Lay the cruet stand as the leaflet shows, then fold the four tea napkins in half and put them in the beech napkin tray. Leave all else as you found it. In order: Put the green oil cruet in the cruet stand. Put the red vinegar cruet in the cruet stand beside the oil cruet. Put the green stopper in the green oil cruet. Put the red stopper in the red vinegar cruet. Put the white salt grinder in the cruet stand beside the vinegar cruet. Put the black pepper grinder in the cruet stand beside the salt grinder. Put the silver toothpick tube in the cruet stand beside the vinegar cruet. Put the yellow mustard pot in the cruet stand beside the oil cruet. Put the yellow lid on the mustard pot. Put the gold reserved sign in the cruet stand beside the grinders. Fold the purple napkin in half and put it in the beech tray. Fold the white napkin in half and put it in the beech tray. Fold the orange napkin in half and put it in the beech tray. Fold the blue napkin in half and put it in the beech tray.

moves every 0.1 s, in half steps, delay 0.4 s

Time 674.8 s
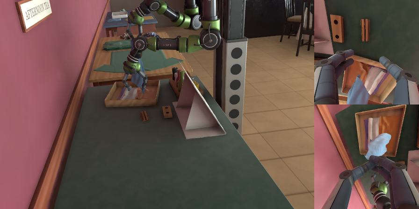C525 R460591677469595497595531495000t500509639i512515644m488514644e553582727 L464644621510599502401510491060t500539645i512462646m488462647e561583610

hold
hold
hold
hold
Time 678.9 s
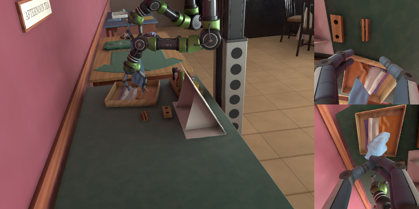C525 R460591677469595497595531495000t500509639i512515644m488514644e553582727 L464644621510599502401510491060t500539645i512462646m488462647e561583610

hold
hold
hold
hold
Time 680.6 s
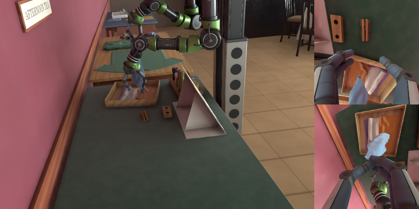C525 R460591677469595497595531495000t500509639i512515644m488514644e553582727 L464644621510599502401510491060t500539645i512462646m488462647e561583610

R502500499 B500513500
B500522500
B500530500
B500538500
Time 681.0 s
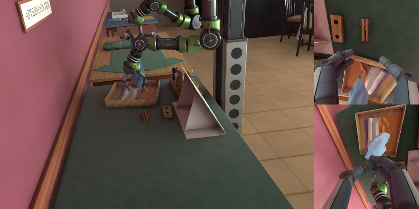C525 R460591677469595497595531495000t500509639i512515644m488514644e553582727 L464644621510599502401510491060t500539645i512462646m488462647e561583610

B500545500
B500552500
B500557500
B499561500
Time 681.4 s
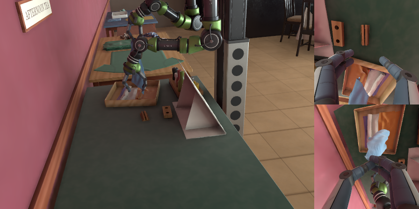C525 R461591668469595497595531495000t500509639i512515644m488514644e554582715 L465644612510599501401510491060t500539645i512462646m488462647e562583598

B499565500
B500568500
B500570500
B500570501
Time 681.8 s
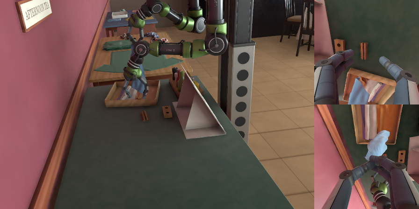C525 R463591646469595497595531495000t500509639i512515644m488514644e556582693 L467644590510599501401510491060t500539645i512462646m488462647e565583575

B500570501
B500569500
B500566500
R503498503 B500562500
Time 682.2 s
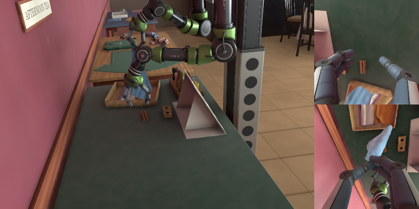C525 R465591622469595497595531495000t500509639i512515644m488514644e558582672 L469644566510600501401510491060t500539645i512462646m488462647e567583554

B500558500
B499553500
B500546500
B500538500
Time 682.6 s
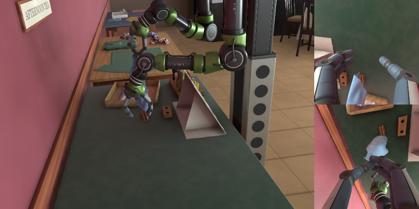C525 R468591590469595497595531495000t500509639i512515644m488514644e562582638 L472644534510599502401510491060t500539645i512462646m488462647e570583520

L501498504498500499500 B500531500
B499523500
B500515500
L503498505
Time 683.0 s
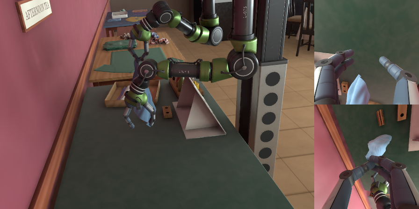C525 R471591569469595497595531495000t500509639i512515644m488514644e564582618 L475644513510599502401510491060t500539645i512462646m488462647e572583501

hold
hold
hold
hold
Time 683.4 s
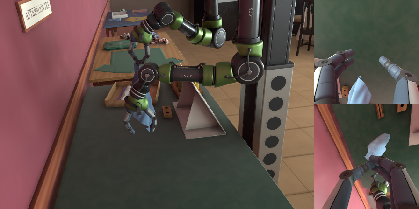C525 R471591561469595497595531495000t500509639i512515644m488514644e565582612 L475644505510599501401510491060t500539645i512462646m488462647e573583494

hold
hold
hold
hold
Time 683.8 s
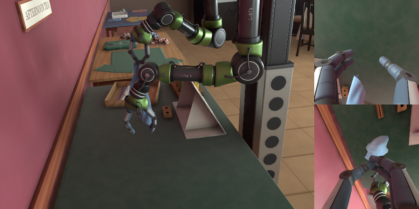C525 R471591562469595497595531495000t500509639i512515644m488514644e564582612 L475644506510599501401510491060t500539645i512462646m488462647e573583494

hold
hold
R498500493 L501498496500498500500
R491500483500498500500 L499498489500496500500
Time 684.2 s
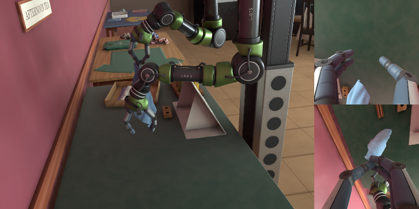C525 R471591561469595497595531495000t500509639i512515644m488514644e564582612 L476644505510599501401510491060t500539645i512462646m488462647e573583494

R482500470 L497498482500494500500
R475502459501496502500 L496500478500492500500
R469504451501496502500 L495500474500490500500
R466506444501494502500 L494500471500488500500
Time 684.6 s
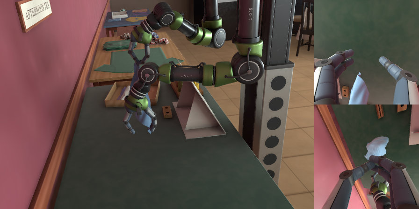C525 R471591561469595497595531495000t500509639i512515644m488514644e564582611 L475644505510599501401510491060t500539645i512462646m488462647e573583494

R465508442501494502500 L494498469500488500500
R468510440501494502500 L494498469500488500500
R468512440501494502500 L494498471500488500500
R468514438501494502500 L494500471498486501500
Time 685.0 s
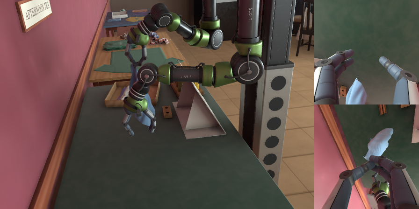C525 R467592554468595497595531497000t500509639i512515644m488514644e558583606 L474644501510599502402510486060t500539645i512462646m488462647e572583494

R467516436501494502500 L493500473498486501500
R465518433501494502500 L495498476498488499500
R465522433501494504500 L495498476500488500500
R469524437 L496498478500490500500
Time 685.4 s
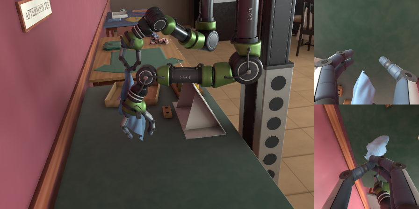C525 R462593546468595497595532500000t500509639i512515644m488514644e553583602 L473644497510599503403511480060t500539645i512462646m488462647e571583495

R475528449499494502500 L496500478500490500500
R482528461 L497500480500490500500
R492530479500496500500 L497500480500490500500
R500532494501498498500 L499500483500490500500
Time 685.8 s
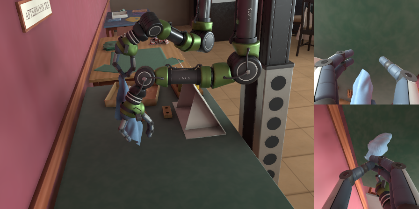C525 R456596535467594497594533503000t500509639i512515644m488514644e547582595 L472644493510599503404511473060t500539645i512462646m488462647e570583495

R507536506501498496500 L497502480500492500500
R511540514 L497502480498492499500
R511542518500500494500 L497504480
R515544521500500494500 L496504484498494501500
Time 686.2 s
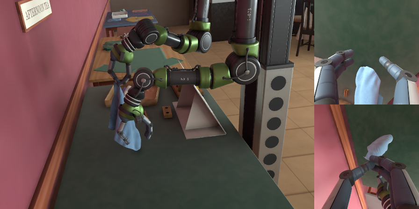C525 R452601528466594496594534506000t500509639i512515644m488514644e544581591 L471644489510599504406511468060t500539645i512462646m488462647e569583495

R516544523500502492500 L498504485499494502500
R518546524501500490500 L498504487
R519546527501500490500 L499504489500496500500
R523548530501500490500 L500504492500496500500
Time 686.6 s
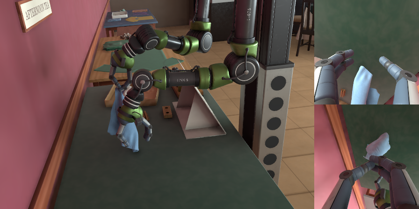C525 R453607529468595497594532507000t500509639i512515644m488514644e545581593 L471645486510599504407511464060t500539645i512462646m488462647e568583495

R525550535501500490500 L501506496
R529550538501500490500
R530550540501500490500 L502504501500498500500
R530550540501500490500 L501502502
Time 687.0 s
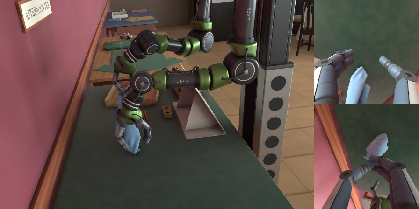C525 R455615533473596497596527506000t500509639i512515644m488514644e547582596 L470645484509599504408510461060t500539645i512462646m488462647e567583495

R530552538501500490500 L501504502
R530552538501500490500 L501504504
R529550538501500490500 L501504504
R529550538501500488500 L503502505
